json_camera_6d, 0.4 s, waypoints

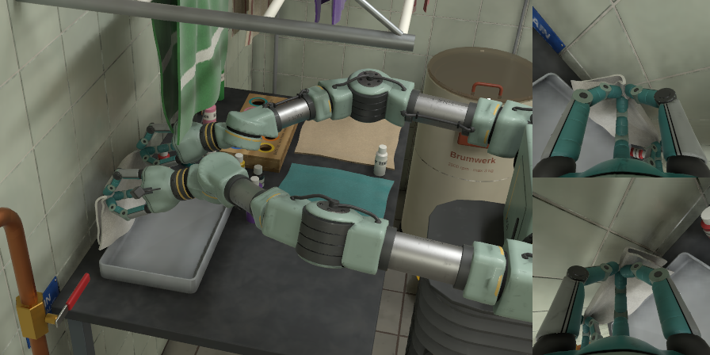R -260 -57 1595, -91 16 38, 34 82 47, 0, tips 0 -13 145, 5 4 141, -5 2 141. L -302 39 1461, -91 16 38, -34 -81 -47, 4, tips 0 13 144, 7 -3 142, -8 -3 142. Base. Camera 1027, 3 -82 -57
{"right": {"position": [-0.260, -0.057, 1.595], "rotation": [0.241, -0.553, 0.798, 0.337, 0.818, 0.465], "gripper": 0.000, "thumb": [0.000, -0.013, 0.145], "index": [0.005, 0.004, 0.141], "middle": [-0.005, 0.002, 0.141]}, "left": {"position": [-0.302, 0.039, 1.461], "rotation": [-0.235, 0.557, -0.797, -0.341, -0.815, -0.469], "gripper": 0.004, "thumb": [0.000, 0.013, 0.144], "index": [0.007, -0.003, 0.142], "middle": [-0.008, -0.003, 0.142]}, "base": [0.000, 0.000, 0.000]}

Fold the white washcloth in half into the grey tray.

{"right": {"position": [-0.258, -0.040, 1.606], "rotation": [0.240, -0.553, 0.798, 0.372, 0.812, 0.450], "gripper": 0.021, "thumb": [0.000, 0.012, 0.128], "index": [-0.019, -0.011, 0.119], "middle": [0.018, -0.010, 0.120]}, "left": {"position": [-0.300, 0.063, 1.475], "rotation": [-0.235, 0.549, -0.802, -0.337, -0.820, -0.463], "gripper": 0.020, "thumb": [0.000, -0.011, 0.128], "index": [-0.018, 0.010, 0.119], "middle": [0.019, 0.011, 0.120]}, "base": [0.000, 0.000, 0.000]}
